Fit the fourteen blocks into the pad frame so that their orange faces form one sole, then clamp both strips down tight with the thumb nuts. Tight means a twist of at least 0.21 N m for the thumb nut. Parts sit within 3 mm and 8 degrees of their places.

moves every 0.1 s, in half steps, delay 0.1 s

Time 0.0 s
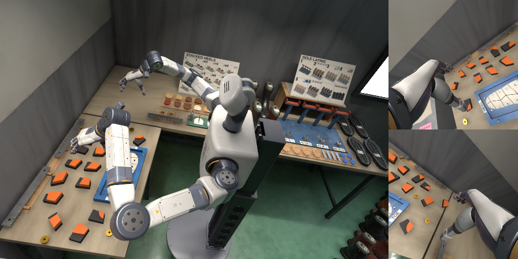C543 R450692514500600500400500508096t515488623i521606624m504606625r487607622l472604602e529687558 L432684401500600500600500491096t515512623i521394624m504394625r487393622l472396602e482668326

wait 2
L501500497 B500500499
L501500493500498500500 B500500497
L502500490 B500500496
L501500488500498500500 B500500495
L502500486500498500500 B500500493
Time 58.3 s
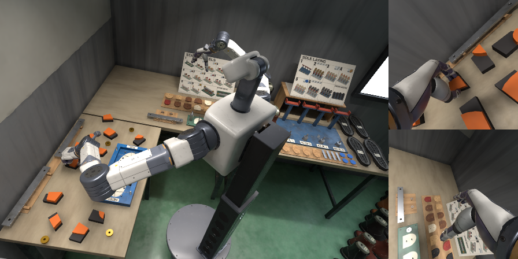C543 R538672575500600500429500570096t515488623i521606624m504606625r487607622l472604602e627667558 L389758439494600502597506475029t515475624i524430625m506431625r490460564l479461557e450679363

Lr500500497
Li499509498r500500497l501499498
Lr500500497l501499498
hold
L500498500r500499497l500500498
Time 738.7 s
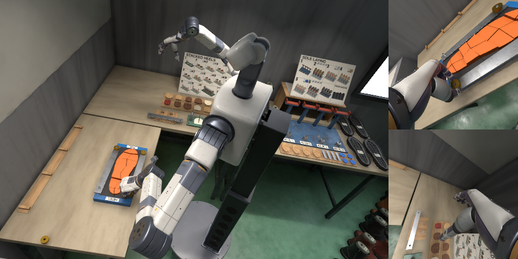C543 R491658560500600500410500543096t515488623i521606624m504606625r487607622l472604602e581652573 L466754401499600500599501484012t520473624i515436625m506455562r490457556l478458551e498677319

L500500500500514500500t500475491
L500500500500512500500
L501500502500512500500t498475491
L501498502500514500500
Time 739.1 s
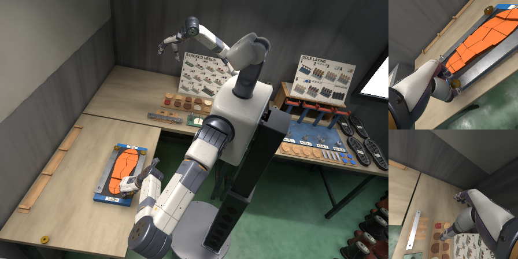C543 R491658560500600500410500543096t515488623i521606624m504606625r487607622l472604602e581652573 L466754401499600500597501475012t521472624i515436625m506455562r490457556l478458551e498674318

L501498502502514499500t497476491i505526489
L501500502502514499500
L501500502500514500500t496476492
L501498502500514500500
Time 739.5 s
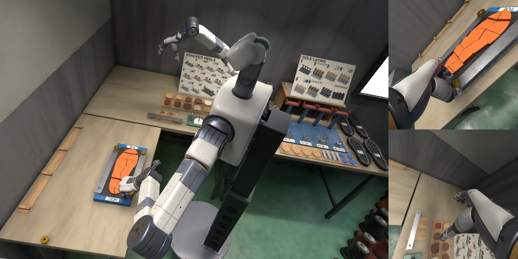C543 R491658560500600500410500543096t515488623i521606624m504606625r487607622l472604602e581652573 L466754401499600500594501466011t522472623i515436625m506455562r490457556l478458551e498671317

L501500502500514500500t495476492
L501500502500514500500
L501500502500514500500t494476491i505527489
L501500502500514500500
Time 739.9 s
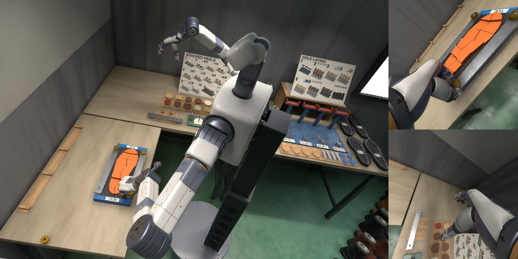C543 R491658560500600500410500543096t515488623i521606624m504606625r487607622l472604602e581652573 L466754402499600500590501457011t522472624i515436625m506455562r490457556l478458551e497669317

L501500502500514500500
L500500500500514500500t492476492
L500500500500512500500
L500500500500510500500
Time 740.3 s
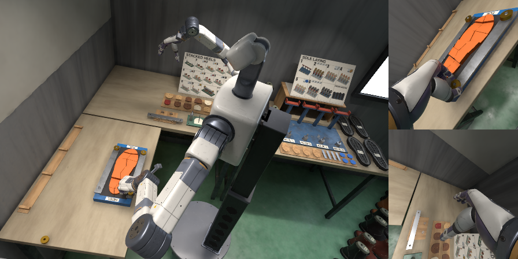C543 R491658560500600500410500543096t515488623i521606624m504606625r487607622l472604602e581652573 L466754402499600500587501450011t521472624i515436625m506455562r490457556l478458551e497667316

hold
L500500500500506500500t491476491
L500500500500506500500
L500500500500506500500
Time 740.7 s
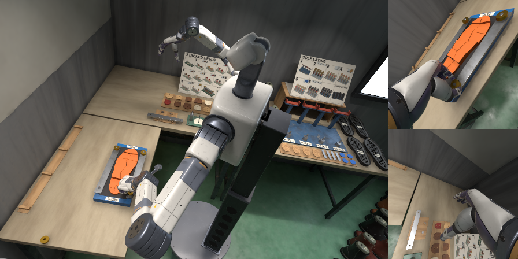C543 R491658560500600500410500543096t515488623i521606624m504606625r487607622l472604602e581652573 L466754402499600500584501446011t521472624i515436625m506455562r490457556l478458551e497666316

L500500500500506500500
L500500500500506500500
L500500500500506500500t490476491i505528488
L500500500500506500500
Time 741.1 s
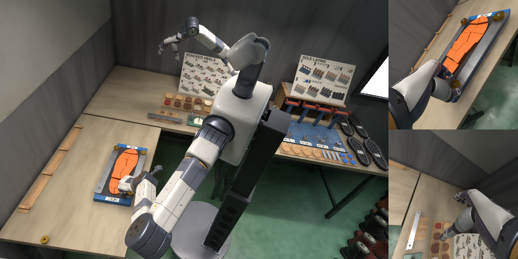C543 R491658560500600500410500543096t515488623i521606624m504606625r487607622l472604602e581652573 L466754402499600500583501444011t520472624i515436625m506455562r490457556l478458551e497665316

L498498501500506500500
L498498501500506500500
L498500501500506500500
L500500500500506500500t490475490
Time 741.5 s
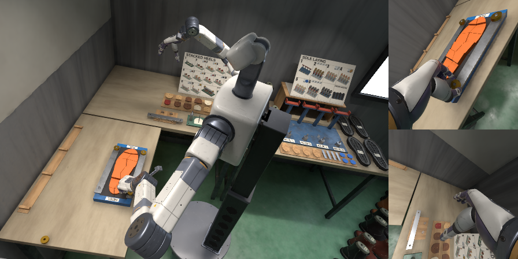C543 R491658560500600500410500543096t515488623i521606624m504606625r487607622l472604602e581652573 L466754402499600500581501442012t519473624i516436625m506455562r490457556l478458551e497665315

L500498500500506500500
L498498501500506500500
L498500501500506500500
L500500500500500500500
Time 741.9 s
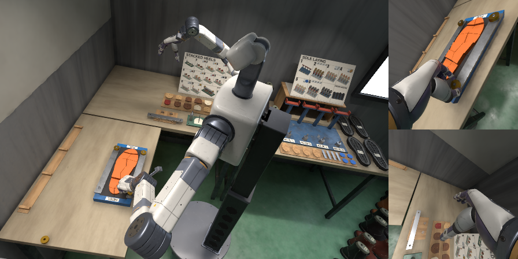C543 R491658560500600500410500543096t515488623i521606624m504606625r487607622l472604602e581652573 L466754402499600500579501439012t518473624i516437625m506455562r490457556l478458551e497664315

hold
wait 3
Lt493478493i503523491
Lt496491498i501510497
Lt500501500i500499500
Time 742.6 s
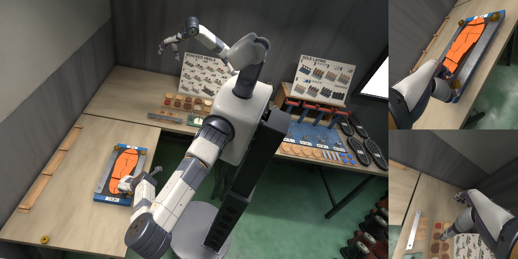C543 R491658560500600500410500543096t515488623i521606624m504606625r487607622l472604602e581652573 L466754402499600500580501440013t517474624i516437625m506455562r490457556l478458551e497665315

Lt500503500i501497500
Lt500504500i501496500
Lt498509500i500489500m500501504r500502504l501502502
Lt498507500i499490500m500501506r500501503l500501502
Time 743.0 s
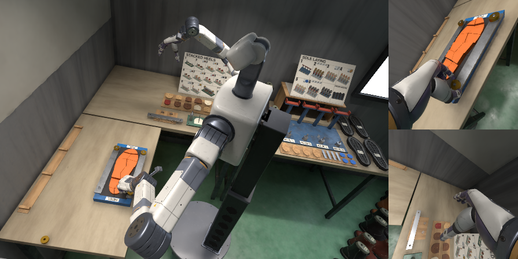C543 R491658560500600500410500543096t515488623i521606624m504606625r487607622l472604602e581652573 L466754402499600500580501440019t518478624i517432625m506455563r490457556l478458551e497664315

Lt498504500m500500506r500502507l500501504
Lm500500506r500501505l500501503
Lm500500505r500500504l501503504
Lm500500504r500500502l501502503
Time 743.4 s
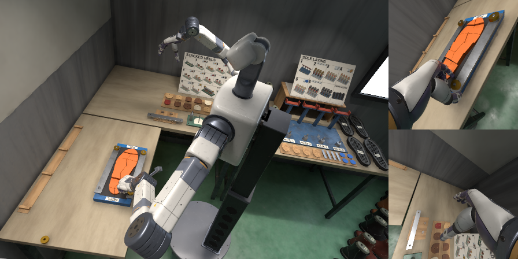C543 R491658560500600500410500543096t515488623i521606624m504606625r487607622l472604602e581652573 L466754402499600500580501440028t516483624i516423625m506456572r490459563l478461556e497664315

Lr500500502l501500504
L500498500l500500502
L500494500i499500500r500500501l500500501
L500490500
